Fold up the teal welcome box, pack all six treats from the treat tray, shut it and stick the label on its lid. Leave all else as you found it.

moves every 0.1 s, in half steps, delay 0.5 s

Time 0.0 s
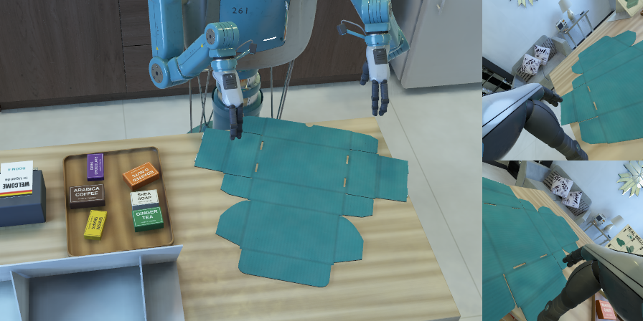C547 R512835597500600500520500402096t515488623i521606624m504606625e468839650 L601819606500600500480500598096t515512623i521394624m504394625e624824670

hold
R500494500 L500494500
R500482500e508484508 L500482500e501482502
R500466500e512466517 L498466501e500462509
R499452503e513454519 L499452503e500448509
R499444503498500501500e516450511 L501444502e499446503
R500448500e512452508 L500446500e499448503
R502452499500500500500e508454508 L500452500e500450504
R500458500e507456510 L500458500e500454509
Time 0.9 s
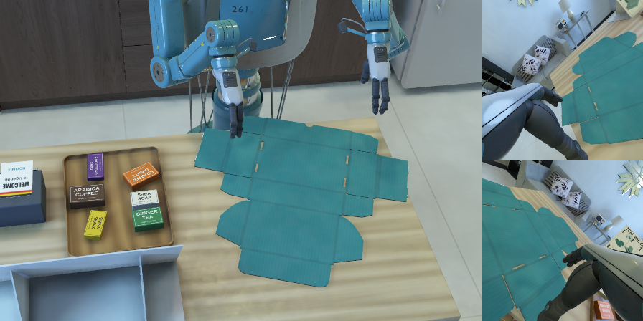C547 R512831597500600500519500402096t515488623i521606624m504606625e469836651 L601815606500600500480500598096t515512623i521394624m504394625e624820670

R500460500e505456511 L500460500e498456510
R500460500e505456511 L500460500e498456510
R500458500e507456510 L499458498e499454507
R500462500e508458514 L501462497e498456510
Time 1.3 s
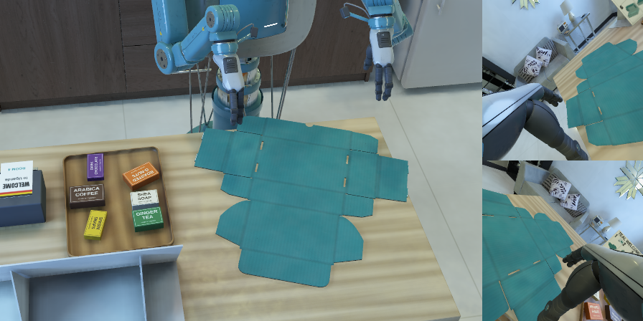C547 R512819597500600500520500402096t515488623i521606624m504606625e472826653 L601802606500600500480500598096t515512623i521394624m504394625e624809671

R499474498e504462520 L502474499e498462516
Re503478516 Le499480513
R500500500 L500500500
hold
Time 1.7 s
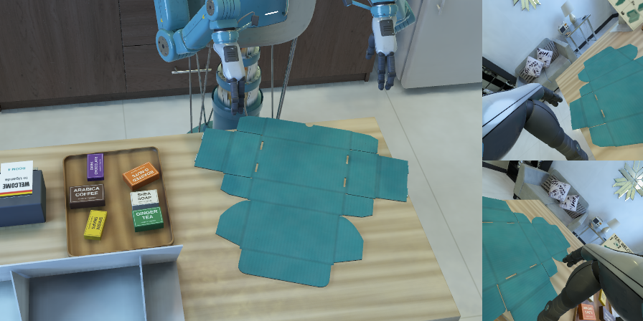C547 R512811597500600500520500402096t515488623i521606624m504606625e473816655 L601795606500600500480500598096t515512623i521394624m504394625e624799672

hold
hold
hold
B499504500
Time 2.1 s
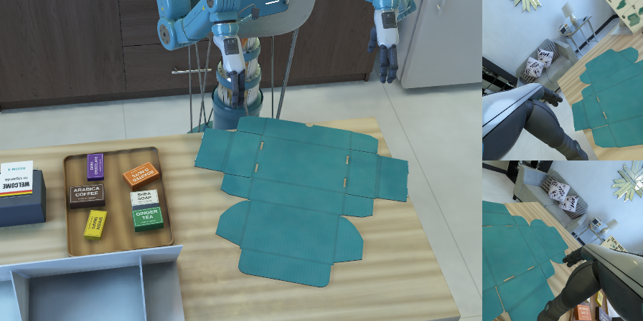C547 R512808597500600500520500402096t515488623i521606624m504606625e474811658 L601792606500600500480500598096t515512623i521394624m504394625e623794675

B495515499
B489529497
B485542496
B482549496
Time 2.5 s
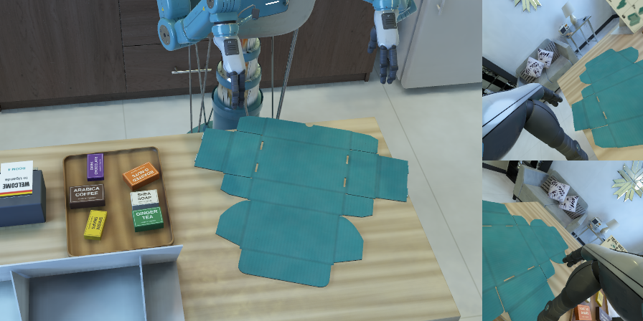C547 R512808597500600500520500402096t515488623i521606624m504606625e474811658 L602792606500600500480500598096t515512623i521394624m504394625e623794674

B482551496
B484547496
B487538497
B491524498
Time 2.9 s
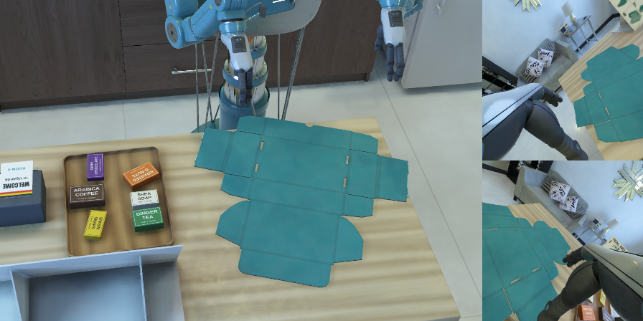C547 R521808603500600500519500402096t515488623i521606624m504606625e484811664 L611792611500600500481500598096t515512623i521394624m504394625e633794680

R497500497502500499500
hold
hold
R500500500
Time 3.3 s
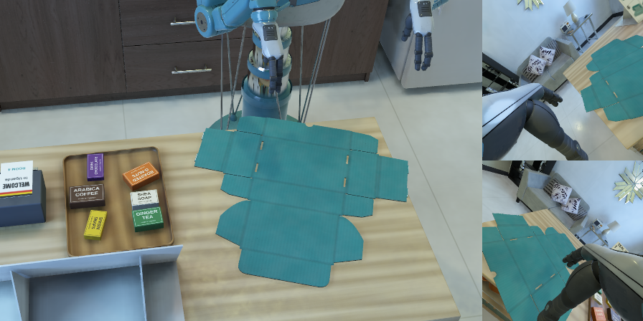C547 R539808614500600500518500402096t515488623i521606624m504606625e502811676 L629792622500600500482500598096t515512623i521394624m504394625e652794689

hold
hold
L497500499
hold
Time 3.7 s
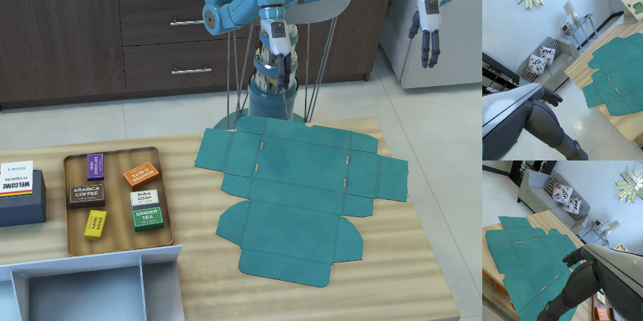C547 R540808615500600501518501402096t515488623i521606624m504606625e504811677 L630792622500600500482500598096t515512623i521394624m504394625e653794690

hold
hold
hold
Lt507496501i500497499m500499500
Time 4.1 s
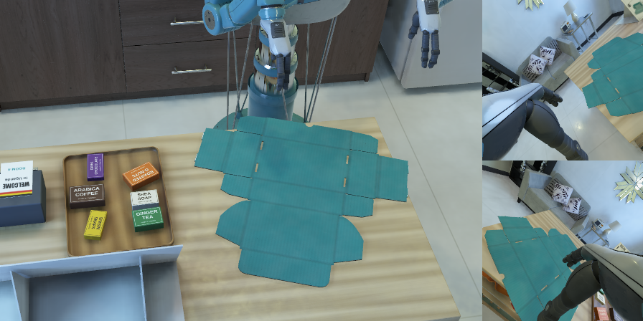C547 R540808615500600500518500402096t515488623i521606624m504606625e504811677 L630792622500600500482500598096t515512623i521394624m504394625e653794690

Lt537473501i501491496m500491499
Lt557443487i503475486m500478495
Lt549419466i505470479m500461483
Lt510413453i504473478m500465479
Lt486439464i503484485
Lt479468481m500491491
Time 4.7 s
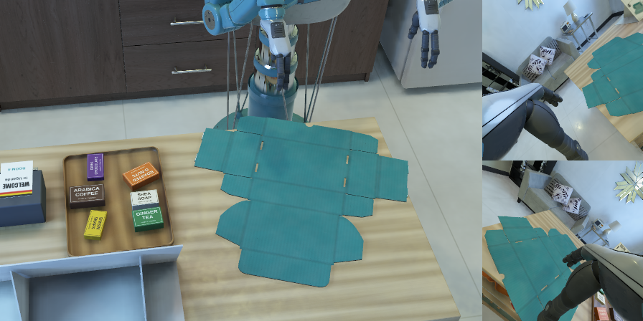C547 R540808615500600500518500402096t515488623i521606624m504606625e504811677 L630792622500600500482500598096t528505625i521391623m504391625e653794690

Lt488490495
Lt492496499
Rt507504501i500503499m500501500 Lt495498500i500499498
Rt537526501i501509496m500509499
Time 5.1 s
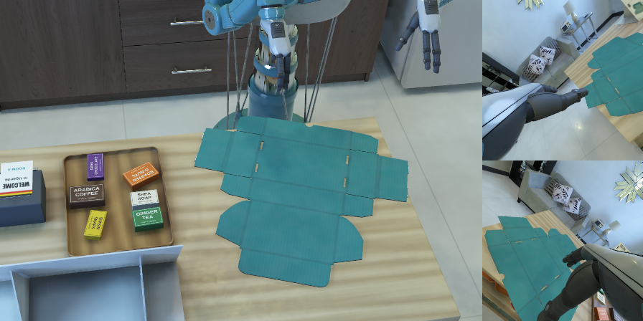C547 R540808615500600500518500402096t515488623i521606624m504606625e504811677 L630792622500600500482500598044t576416585i526363605m504352608e653794690

Rt558557487i503525486m500522495 Lt499499499
Rt549582466i505530479m500539483 Li500500499
Rt509587453i504527478m500535479 Li500500499
Rt486561464i503516485
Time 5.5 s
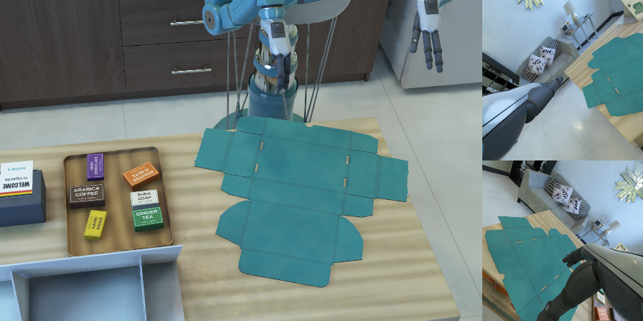C547 R540808615500600500518500402096t515488623i521606624m504606625e504811677 L630792622500600500482500598031t557397575i527357598m504346602e653794690

Rt481532480m500509491 Li500499499
Rt487512493 Li500496495
Rt492505498
R483520492499498498500i500501498e464506503 L496522500499504503500e513502519
